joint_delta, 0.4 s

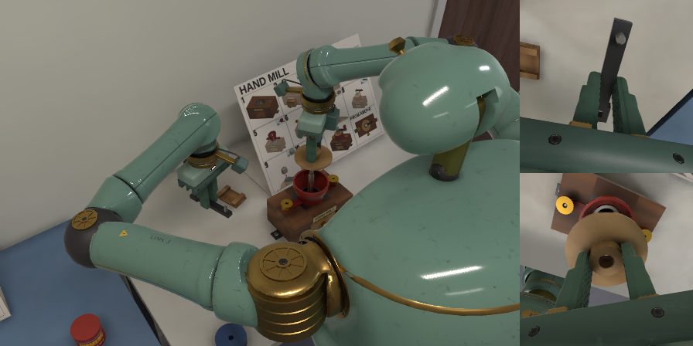R joints 104 19 -86 101 134 -116 78, 448 -35 1020, 0 0 -100, 68 -73 0, 31. L joints 90 45 -80 107 123 -116 -54, 480 207 954, 0 0 -100, -44 90 0, 14. Torso joints 296. Base. Camera -238 424 1731, 66 -31 -69, -45 -89 -2

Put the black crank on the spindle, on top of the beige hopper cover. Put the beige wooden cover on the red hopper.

R506458462424559468489469 L500500500500500500500486 B500500500
